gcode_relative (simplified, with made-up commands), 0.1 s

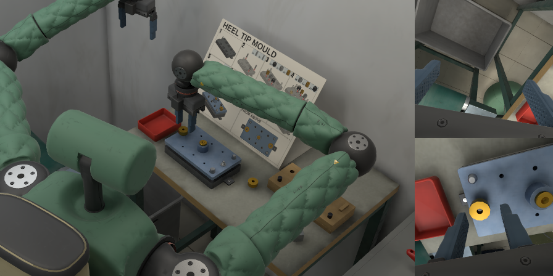R 590 122 94, 0 0 -100, -24 -97 0, 43. L 797 454 189, 0 0 -100, 0 -100 0, 110. Camera -594 -631 1283, 65 37 -66, 54 -84 6

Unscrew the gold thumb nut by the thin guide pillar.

T1 G91 G1 X0.4 Y0.9 Z-7.2
T2 G91 G1 X0.1 Y-0.2 Z0.0
